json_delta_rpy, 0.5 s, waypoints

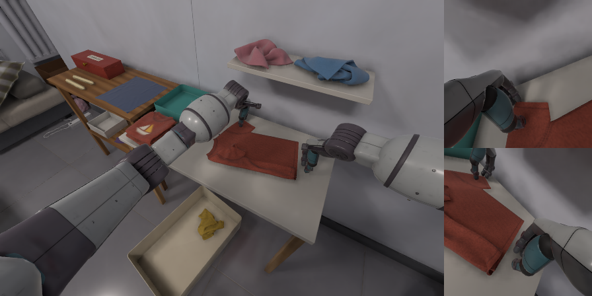R 727 -227 775, -11 -1 -99, 99 0 -11, 14, tips 21 41 153, 30 75 155, 6 75 155. L 975 69 762, 2 0 -100, -100 9 -2, 37, tips 21 -29 153, 29 -87 154, 6 -87 154. Base. Head 12 48. Camera 215 16 1381, 66 14 -74, 21 -98 0

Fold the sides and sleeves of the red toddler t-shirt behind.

{"right": {"position": {"x": 0.2, "y": 0.2, "z": -0.1}, "thumb": {"thumb_x": -0.1, "thumb_y": 0.1, "thumb_z": 0.0}, "index": {"index_x": 0.1, "index_y": 0.4, "index_z": -0.3}, "middle": {"middle_x": -0.7, "middle_y": 0.2, "middle_z": -0.6}}, "left": {"position": {"x": -4.2, "y": 0.3, "z": -2.9}, "rotation": {"roll": 0.0, "pitch": -0.1, "yaw": 0.0}, "grip": 0.19, "thumb": {"thumb_x": 1.5, "thumb_y": -14.6, "thumb_z": -2.4}, "index": {"index_x": 0.0, "index_y": 9.0, "index_z": -0.9}, "middle": {"middle_x": 0.0, "middle_y": 5.6, "middle_z": -0.4}}, "base": {"forward": -0.2, "left": 0.1, "turn_left": 0.0}, "head": {"pan": 0.0, "tilt": 0.1}}
